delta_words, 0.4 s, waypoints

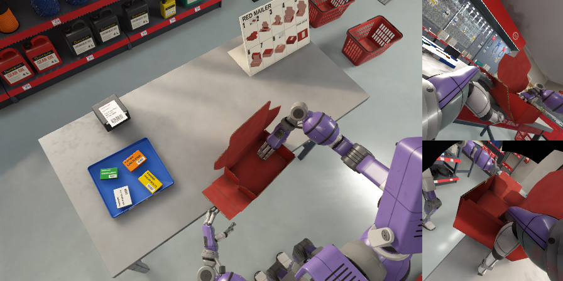R 344 1220 550, -3 100 -2, -72 -4 -70, 96, tips 15 -12 123, 21 104 125, 4 107 125, -12 107 122. L 129 1190 243, 70 14 70, 64 33 -70, 64, tips 15 -7 125, 21 -86 126, 4 -87 125, -12 -87 122. Base. Camera 1235, 5 90 43, 100 -6 0

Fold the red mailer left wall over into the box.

R down 10 near 1 tipaway 1 tipright 2t500500500i500502500m498501501r500499500 L right 2 up 8 away 7 tipaway 3 cw 1 tipleft 4 open 1t500500500i501498500m500500500r500500500 B500500500
